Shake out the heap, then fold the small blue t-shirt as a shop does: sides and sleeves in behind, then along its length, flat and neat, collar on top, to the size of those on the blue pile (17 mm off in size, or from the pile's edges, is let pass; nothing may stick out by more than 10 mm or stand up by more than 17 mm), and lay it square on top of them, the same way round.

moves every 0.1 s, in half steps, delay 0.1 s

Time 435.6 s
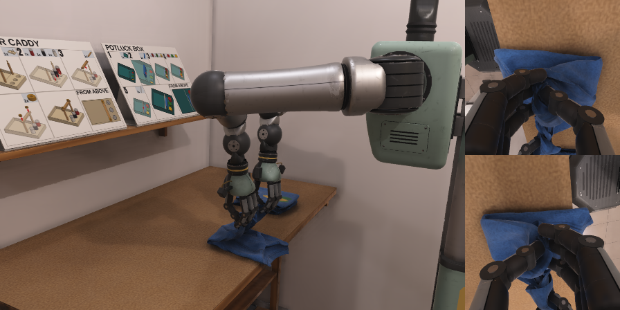C513 R529616569497599489581496442000t500494643i523504645m500512648r477505645e576518628 L509616540508599506419503559001t500505643i523495644m500486648r477495645e492519468

R518522487499500499500 L518522487500500497500
R519524485497498497500 L517524485500500497500
R519526485 L515524487
R517526488499500499500 L517524488499500499500
R515524490 L514524491499500499500
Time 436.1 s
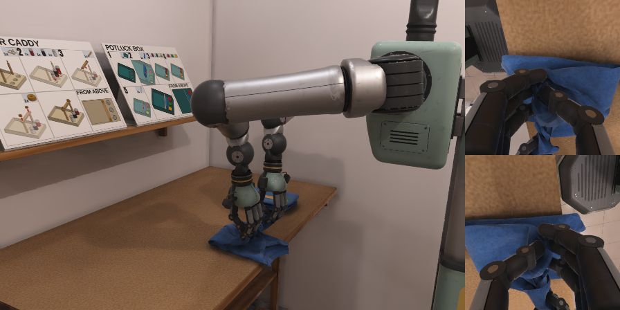C513 R534623565499599488582494443000t500495643i523504645m500512648r477505645e576523627 L513623537510599505419505559001t500505643i523495644m500486648r477495645e493524467

R511518491499500499500 L510520493499500499500
R508512494 L508512494
L506504497
R504500498
hold
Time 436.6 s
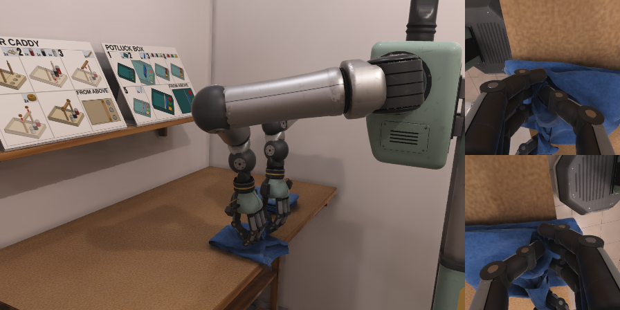C513 R536627563500599487581493442000t500495643i523504645m500512648r477505645e576526627 L515627536511599504419507559001t500505643i523495644m500486648r477495645e493527467

hold
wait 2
R503506500499500499500 L503506500499500499500
R504512498 L504514498
R506516497499500499500 L506516500497502497500
R504516496497500497500 L504514498
